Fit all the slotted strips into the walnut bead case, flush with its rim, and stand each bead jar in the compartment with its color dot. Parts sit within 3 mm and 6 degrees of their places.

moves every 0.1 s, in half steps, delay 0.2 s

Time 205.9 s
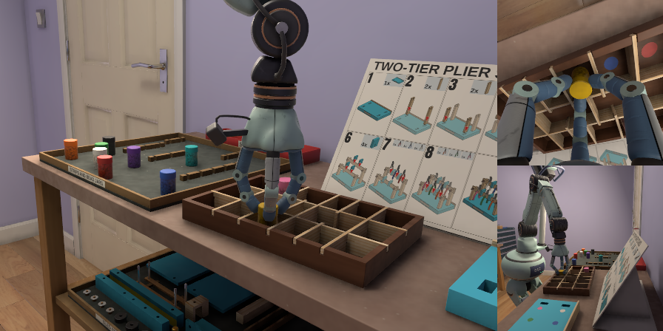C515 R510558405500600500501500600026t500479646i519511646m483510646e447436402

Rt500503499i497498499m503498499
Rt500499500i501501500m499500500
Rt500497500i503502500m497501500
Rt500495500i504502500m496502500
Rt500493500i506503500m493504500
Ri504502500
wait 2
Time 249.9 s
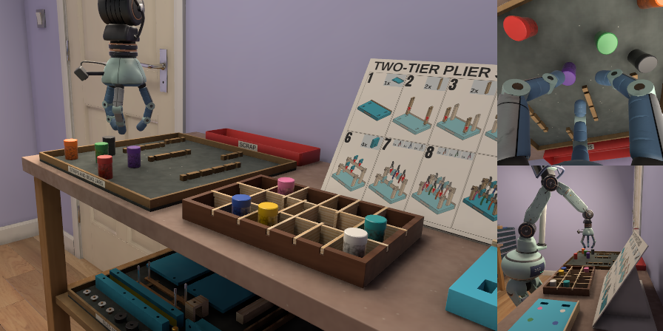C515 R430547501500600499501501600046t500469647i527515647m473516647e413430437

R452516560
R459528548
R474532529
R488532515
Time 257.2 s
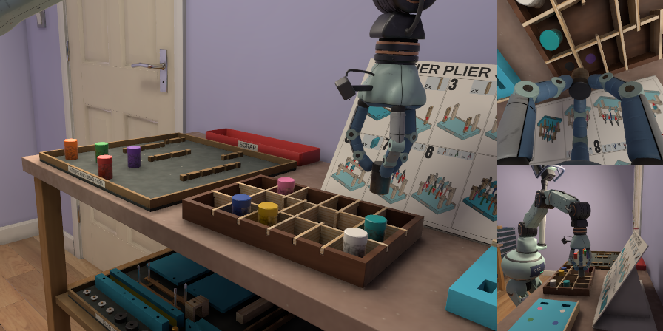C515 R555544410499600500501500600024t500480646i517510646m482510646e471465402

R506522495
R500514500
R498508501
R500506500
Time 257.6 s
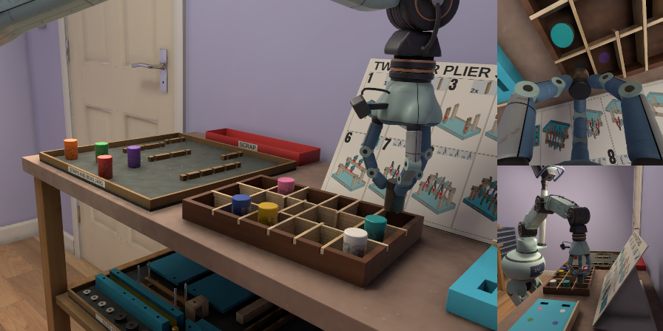C515 R557549408500600500501500600024t500480646i517510646m482510646e473469402

hold
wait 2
R500502500
R500506500
R500510500
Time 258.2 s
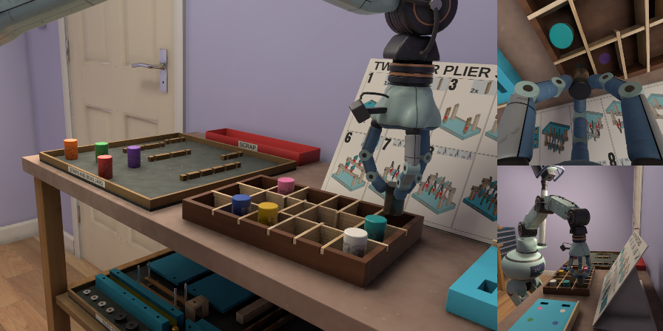C515 R557549408500600500501500600024t500480646i517510646m482510646e473469402

R500512500
R500516500
R500518500
R500516500
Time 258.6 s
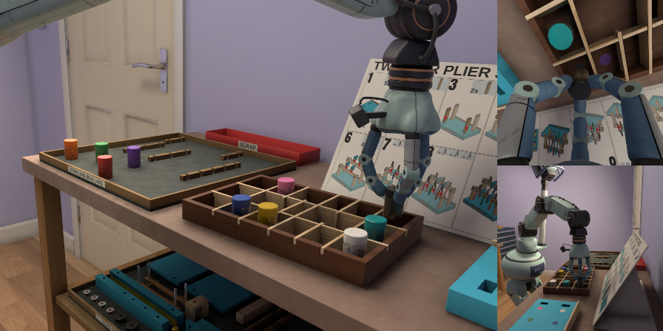C515 R557552408500600500501500600024t500480646i517510646m482510646e473470402

R498514501
R498512501
R500512500
R500510500
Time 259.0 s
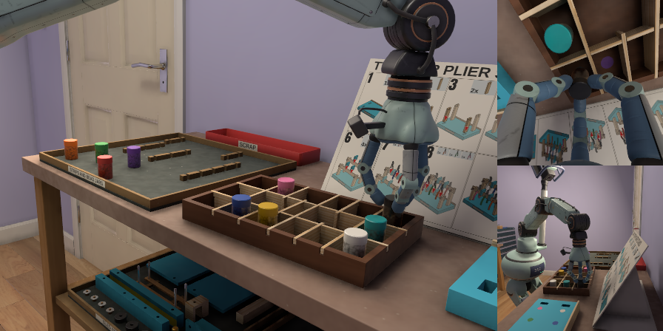C515 R557555408500600500501500600024t500480646i517510646m482510646e473470402

R500506500
R500504500
R500504500
hold
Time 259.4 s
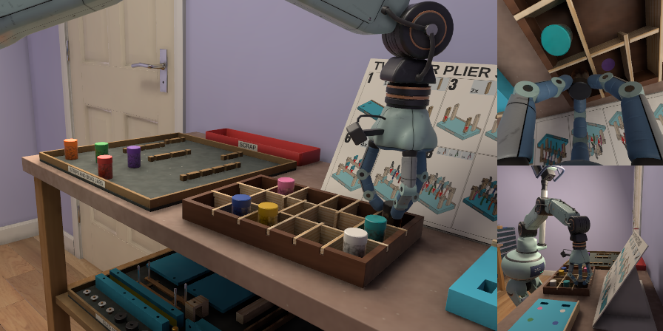C515 R557557408500600500501500600024t500480646i517510646m482510646e474471402

hold
R500500500
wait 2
Rt500506498i493497497m507495497
Rt500501500i499500500m501500500
Rt500498500i502501500m498501500
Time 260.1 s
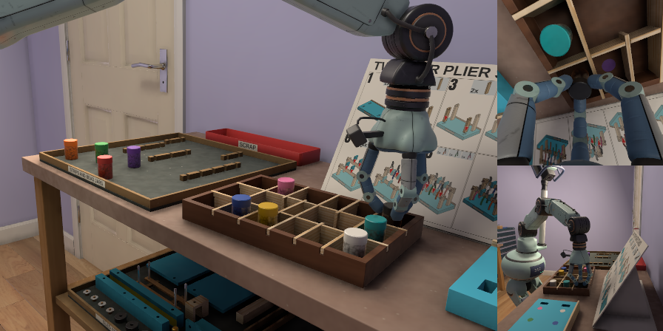C515 R557558408500600500501500600024t500480646i517510646m482510646e474471402

Rt500496500i504502500m497502500
Rt500492500i507504500m494503500
Rm494503500
Rt500496500m497502500
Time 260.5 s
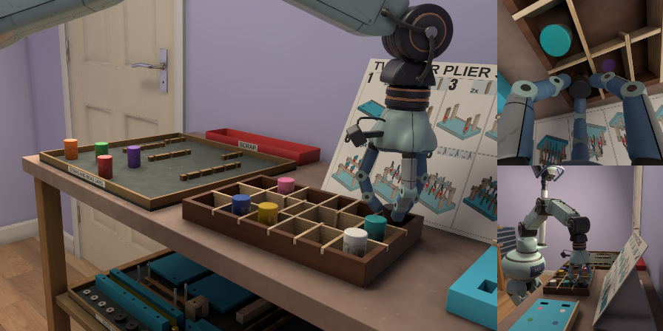C515 R557558408500600500501500600034t500475647i521512647m478512647e474471402

Rm499501500
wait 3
R502496499
R502490499
R500484500
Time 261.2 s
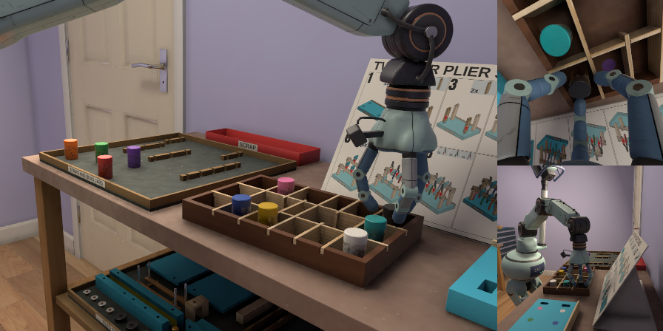C515 R557557408500600500501500600042t500471647i525515647m475514647e474471402

R500478500
R500472500
R500476500
hold
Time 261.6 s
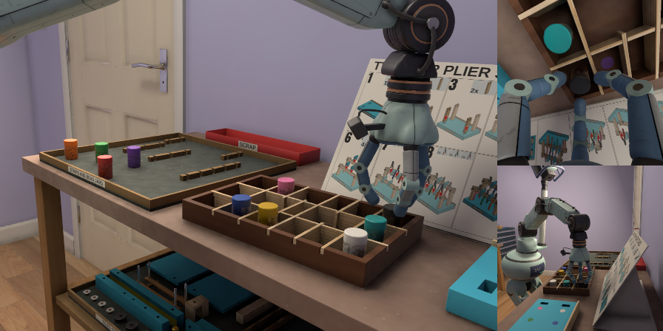C515 R557553408500600500501500600042t500471647i525515647m475514647e473470402

R500498500
hold
hold
R485490510t500498500i501501500m498501500
R466482522
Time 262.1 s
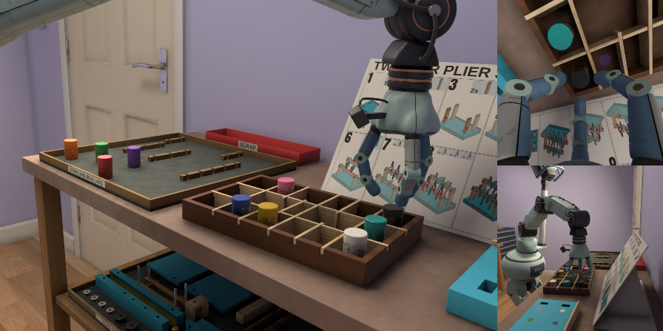C515 R557551408500600500501500600042t500471647i525515647m475514647e473469402

R447480536i501501500
R432486548
R425492551
R423498555
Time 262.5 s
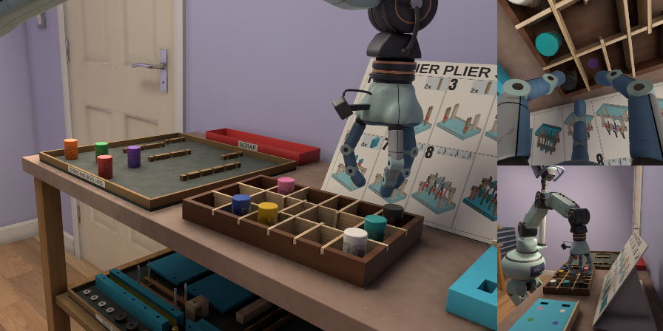C515 R549548414500600500501500600045t500469647i526515647m473515647e465456405

R423498555
R425498556
R424498554
R423498552
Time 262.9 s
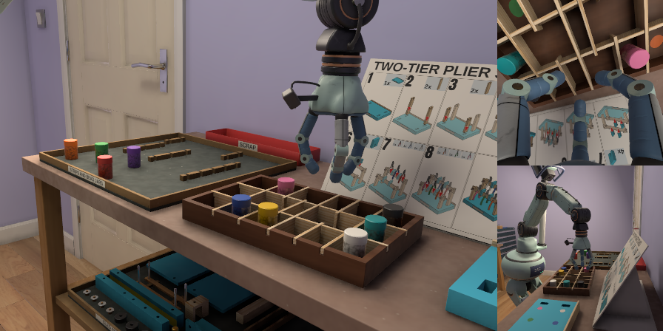C515 R532547426501600500501500600046t500469647i527516647m473515647e454444411

R423498555
R423498555
R424498554
R423500555
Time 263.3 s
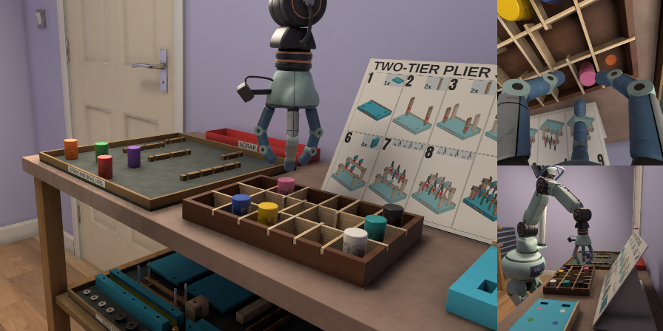C515 R515547438501600500501500600046t500469647i527516647m473515647e444437415

R423500555
R424498554
R426498553
R425502551
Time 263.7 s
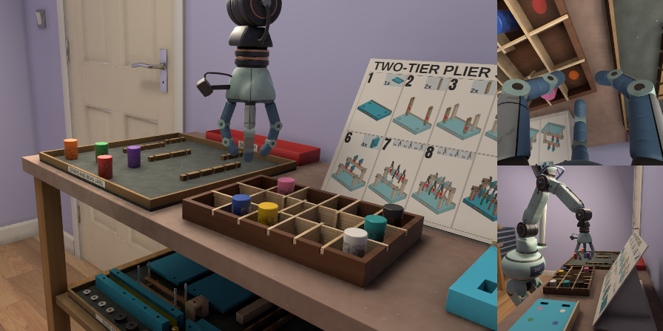C515 R498547451501600500501500600046t500469647i527516647m473515647e436432418

R427502551
R426500549
R425498551
R426498553
